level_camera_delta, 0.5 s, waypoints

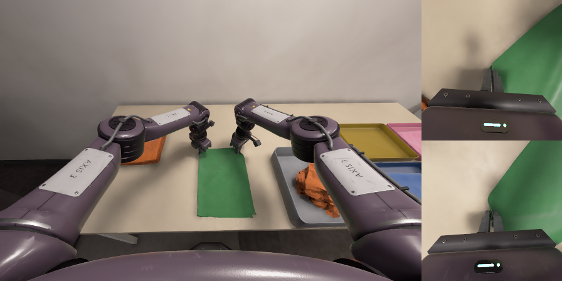R 146 665 478, -4 100 -3, -70 -5 -71, 7. L -52 659 479, 0 99 10, 71 7 -70, 2. Base. Head 0 50. Camera 680, 0 77 64, 100 0 0

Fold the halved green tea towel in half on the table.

R498504496500500499495 L499500500500500500499 B500500500
